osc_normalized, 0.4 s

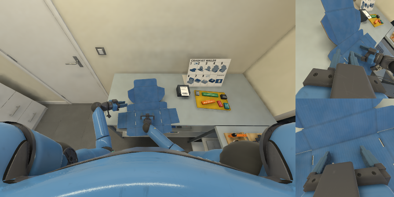R 472 3 21, 76 0 -66, 0 -100 0, 94. L 504 196 167, 44 -70 -57, -72 -65 25, 28. Base. Head 0 58. Camera 97 0 904, 53 0 -85, 0 -100 0

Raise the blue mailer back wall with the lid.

[0.000, 0.000, 0.000, 0.000, 0.000, 0.000, -1.00, -0.004, 0.005, 0.005, 0.000, 0.000, 0.000, 0.31, 0.000, 0.000, 0.000, 0.000, 0.000]
